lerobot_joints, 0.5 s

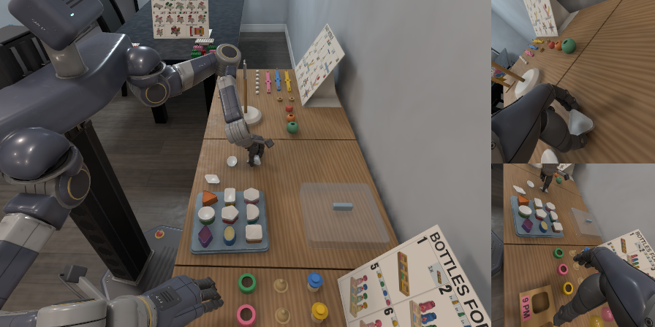R joints 84 80 -62 93 110 -95 -47, 400 -360 213, 0 0 -100, 50 86 0, 96, tips 15 -12 123, 21 106 124, 4 106 125, -13 107 122, -28 104 102. L joints 49 88 -115 111 56 -99 145, 407 298 15, 0 2 -100, -21 -98 -2, 49, tips 15 -11 124, 24 -72 126, 6 -79 125, -10 -40 66, -22 -39 60. Torso joints 475. Camera 564 -514 759, -17 71 -68, 97 22 -2
{"right_j1.pos": 84.0, "right_j2.pos": 80.1, "right_j3.pos": -61.6, "right_j4.pos": 93.2, "right_j5.pos": 110.2, "right_j6.pos": -94.6, "right_j7.pos": -46.7, "right_grip.pos": 100, "right_thumb_x.pos": 15.0, "right_thumb_y.pos": -12.0, "right_thumb_z.pos": 123.1, "right_index_x.pos": 21.1, "right_index_y.pos": 105.6, "right_index_z.pos": 124.2, "right_middle_x.pos": 4.0, "right_middle_y.pos": 106.2, "right_middle_z.pos": 125.3, "right_ring_x.pos": -12.5, "right_ring_y.pos": 106.7, "right_ring_z.pos": 121.6, "right_little_x.pos": -28.1, "right_little_y.pos": 104.4, "right_little_z.pos": 102.2, "left_j1.pos": 48.8, "left_j2.pos": 87.6, "left_j3.pos": -115.0, "left_j4.pos": 110.7, "left_j5.pos": 55.9, "left_j6.pos": -98.7, "left_j7.pos": 145.3, "left_grip.pos": 51, "left_thumb_x.pos": 15.0, "left_thumb_y.pos": -11.4, "left_thumb_z.pos": 124.5, "left_index_x.pos": 24.3, "left_index_y.pos": -71.8, "left_index_z.pos": 126.0, "left_middle_x.pos": 5.9, "left_middle_y.pos": -79.0, "left_middle_z.pos": 125.4, "left_ring_x.pos": -9.8, "left_ring_y.pos": -40.1, "left_ring_z.pos": 66.3, "left_little_x.pos": -21.6, "left_little_y.pos": -39.2, "left_little_z.pos": 60.0, "t1.pos": 475.0}

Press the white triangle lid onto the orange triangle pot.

{"right_j1.pos": 83.9, "right_j2.pos": 80.2, "right_j3.pos": -61.6, "right_j4.pos": 93.2, "right_j5.pos": 110.2, "right_j6.pos": -94.5, "right_j7.pos": -46.7, "right_grip.pos": 100, "right_thumb_x.pos": 14.9, "right_thumb_y.pos": -11.9, "right_thumb_z.pos": 123.1, "right_index_x.pos": 21.1, "right_index_y.pos": 105.6, "right_index_z.pos": 124.3, "right_middle_x.pos": 3.9, "right_middle_y.pos": 106.2, "right_middle_z.pos": 125.3, "right_ring_x.pos": -12.6, "right_ring_y.pos": 106.7, "right_ring_z.pos": 121.6, "right_little_x.pos": -28.2, "right_little_y.pos": 104.3, "right_little_z.pos": 102.2, "left_j1.pos": 48.7, "left_j2.pos": 87.4, "left_j3.pos": -115.2, "left_j4.pos": 110.5, "left_j5.pos": 55.7, "left_j6.pos": -98.6, "left_j7.pos": 145.4, "left_grip.pos": 28, "left_thumb_x.pos": 15.9, "left_thumb_y.pos": -32.9, "left_thumb_z.pos": 121.5, "left_index_x.pos": 23.1, "left_index_y.pos": -60.7, "left_index_z.pos": 123.8, "left_middle_x.pos": 5.9, "left_middle_y.pos": -68.7, "left_middle_z.pos": 123.4, "left_ring_x.pos": -9.8, "left_ring_y.pos": -40.1, "left_ring_z.pos": 62.2, "left_little_x.pos": -20.0, "left_little_y.pos": -39.2, "left_little_z.pos": 55.9, "t1.pos": 474.9}
